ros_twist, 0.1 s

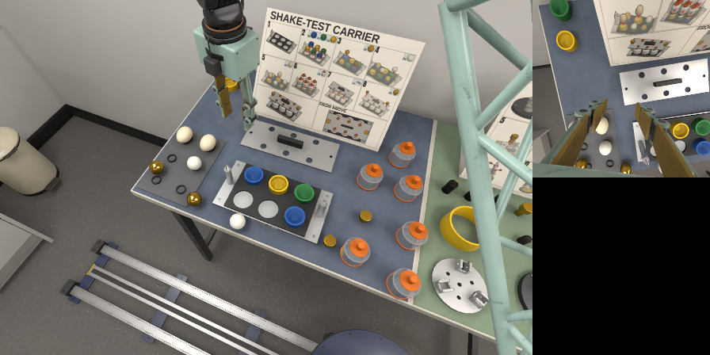R 694 -509 100, -2 1 -100, -96 27 2, 70. Base. Camera 404 -31 680, 20 -47 -86, -92 -39 0

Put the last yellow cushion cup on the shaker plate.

twist: {linear: {x: 0.170, y: -0.123, z: -0.004}, angular: {x: -0.01, y: 0.03, z: 0.41}}
gripper: {position: 0.070}
cmd_vel: {linear: {x: 0.000, y: 0.000}, angular: {z: 0.00}}
